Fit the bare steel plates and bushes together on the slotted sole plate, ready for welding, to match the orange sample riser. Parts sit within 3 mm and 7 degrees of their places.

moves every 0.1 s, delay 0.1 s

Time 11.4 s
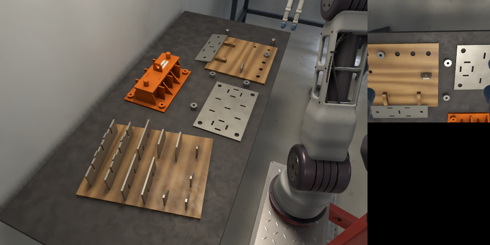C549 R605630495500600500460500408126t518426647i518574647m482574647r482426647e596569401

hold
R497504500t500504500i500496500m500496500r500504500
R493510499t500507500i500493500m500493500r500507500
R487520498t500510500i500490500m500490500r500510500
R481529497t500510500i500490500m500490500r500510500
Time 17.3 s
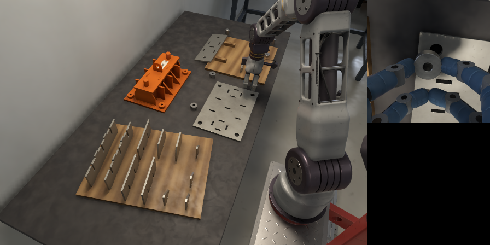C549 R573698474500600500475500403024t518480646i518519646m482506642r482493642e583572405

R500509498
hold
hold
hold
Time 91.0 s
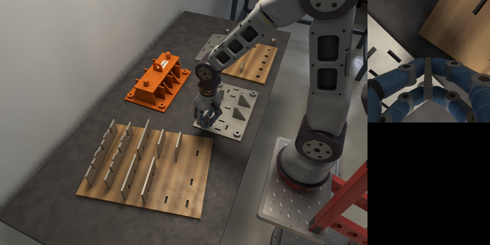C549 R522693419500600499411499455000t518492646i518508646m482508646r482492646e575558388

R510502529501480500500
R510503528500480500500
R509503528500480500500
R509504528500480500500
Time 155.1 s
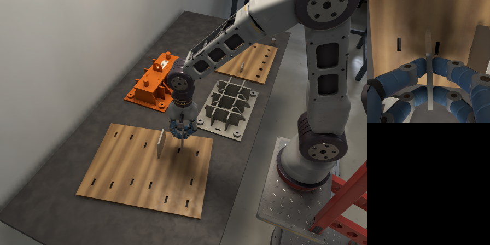C549 R501683398500600500400500503000t518493646i518509646m482509646r482494646e570558381

R520486512500480500500
R519487513500480500500
R519488513500480499500
R519488515500480499500
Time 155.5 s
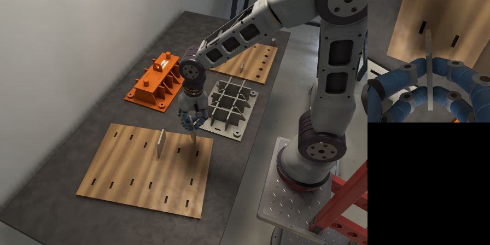C549 R509678403499600500403499475000t518493646i518509646m482509646r482494646e579556381

R519489514501480500500
R519489514501480500500
R519489513500480500500
R520489513500480500500
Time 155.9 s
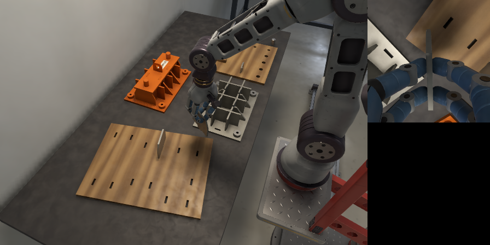C549 R517674409499600500414499449000t518493646i518509646m482509646r482494646e587554380

R520490513500480500500
R520491513501479499500
R520491513500479499500
R520492513500480500500
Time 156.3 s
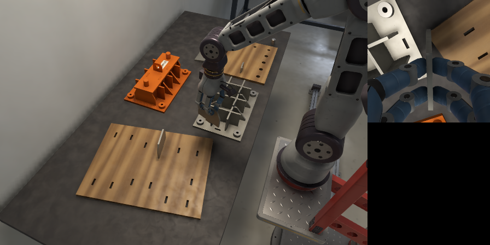C549 R525670414499600500431499427000t518493646i518509646m482509646r482494646e594553378

R519494513500481500500
R517498511501483500500
R513504509501486499500
R508518505500492499500
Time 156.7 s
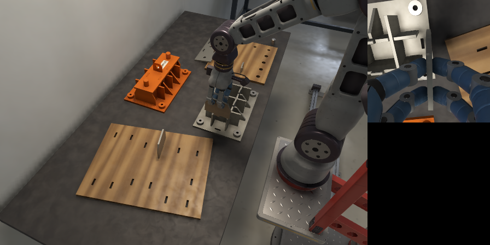C549 R532668419499600500453499412000t518493646i518509646m482509646r482494646e598553376

R504532503500497500500
R503541500
R502542499
R500535498
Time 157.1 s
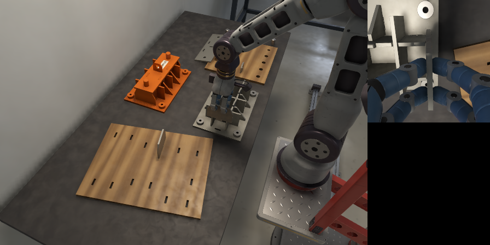C549 R535679421500600500460500408000t518493646i518509646m482509646r482494646e593554380

R499524499
R499511500
R500503500
hold
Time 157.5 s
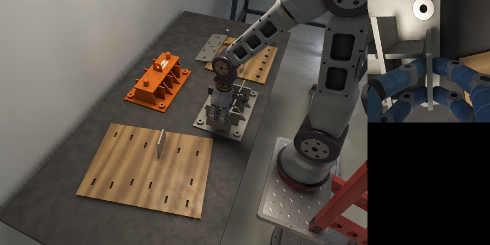C549 R534690420500600500460500409000t518493646i518509646m482509646r482494646e585555386

hold
hold
R500500502499500500500
R500500503
R500503503
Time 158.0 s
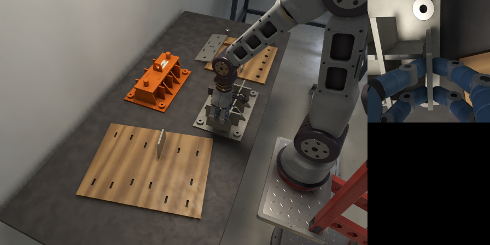C549 R534690420499600500460499408000t518493646i518509646m482509646r482494646e585555386

R500505501
R500507501
R500507500
hold
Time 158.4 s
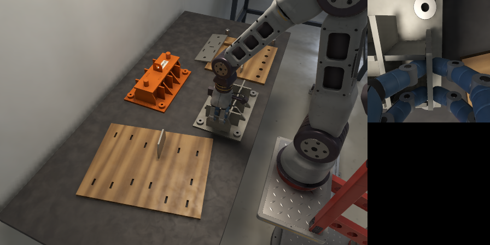C549 R534692421500600499460499409000t518493646i518509646m482509646r482494646e583556387

hold
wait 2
R500501500t500511495i500483492m500483492r500517492
R500500500t500501500i500499500m500499500r500501500
Rt500499500i500501500m500501500r500499500
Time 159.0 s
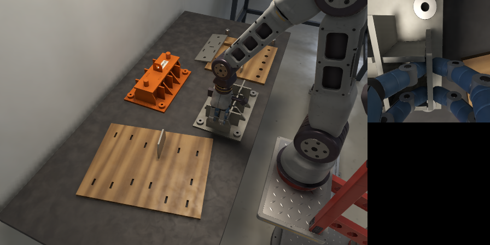C549 R534693421499600499460499409000t518493646i518509646m482510646r482493646e582556388

R499500500
R499500500t500500499i500500499m500500499r500500499
R500498500t500499499i500500499m500500499r500500499
R501489501t500495500i500504500m500504500r500495500
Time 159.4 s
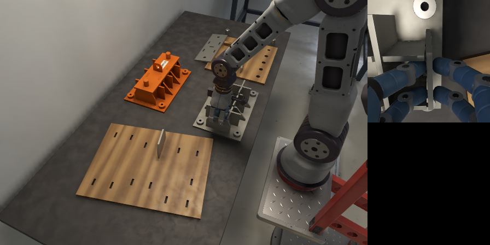C549 R534693421500600499460499409005t518491646i518511646m482512646r482491646e582556388

R500479501t500492500i500507500m500507500r500491500
R498472500500502500500i500506500
R495472498500504499500i500503500m500503500r500495500
R489477494500508500500m500500501
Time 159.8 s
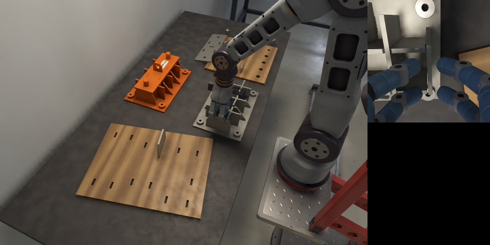C549 R534685421499600499458499409018t518483646i518517646m482518646r482484646e587555384

R482486491500513500500
R476492489499517500500
R473495488499519500500t500500501
R472496488500520500500
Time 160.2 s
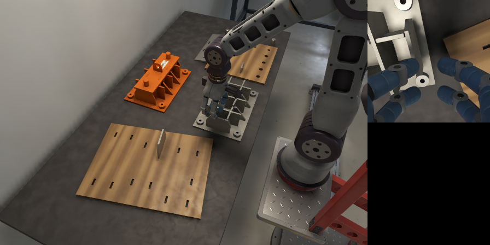C549 R526679418500600499442499419019t518483646i518517646m482517647r482483646e589554382

R472498488500520500500
R473500488500519500500
R473500488500519500500
R473500489500520500500
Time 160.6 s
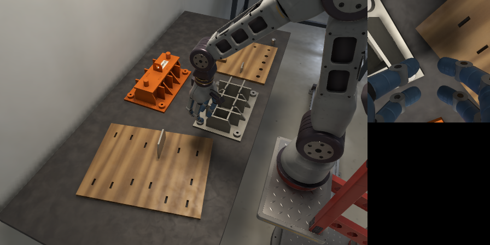C549 R516678413500600500422500437019t518483647i518517646m482517647r482483646e583555383

R472500489500520501500
R472500489500520501500
R471501488500519500500
R472501488500519500500
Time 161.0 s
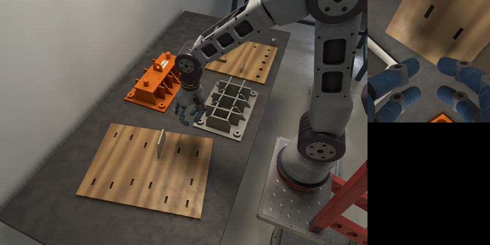C549 R504678408500600500408500461019t518483647i518517646m482517647r482483646e576557383

R473501488500520500500
R473501489500520501500
R473502489499520501500
R473503488500519501500
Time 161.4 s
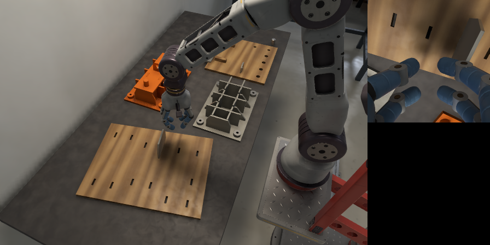C549 R493679404500600500401500487019t518483647i518517646m482517647r482483646e567560383

R473505488500519500500
R475507489500517500500
R479509491500515500500
R486513494500510500500
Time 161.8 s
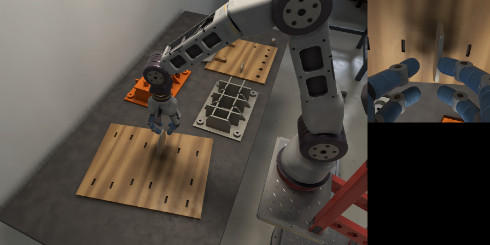C549 R483681399500600500401500512019t518483647i518518646m482517647r482483646e559563383

R493515497
R498511499
hold
R500501500
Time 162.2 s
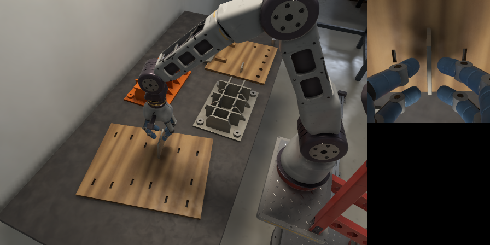C549 R480686398500600500402500519019t518483647i518518646m482517647r482483646e554565383

hold
hold
R499508500500501500500
R498516499
R499519499
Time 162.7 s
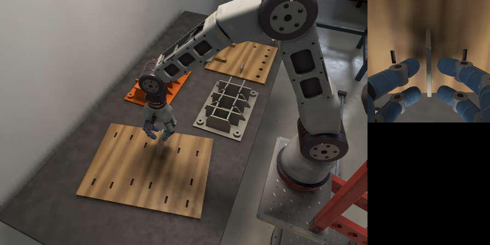C549 R480688398500600500402500520019t518483647i518517646m482517647r482483646e553566383

R500513500
R501507500
R500503500
hold
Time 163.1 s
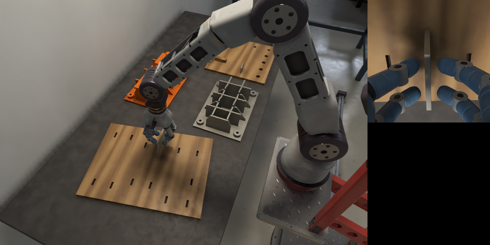C549 R480692398500600500402500520019t518483647i518518646m482517647r482483646e550568384

hold
Rt500504500i500497500m500496500r500503500
R500501500t500506500i500496500m500494500r500504500
Ri500496500r500504500
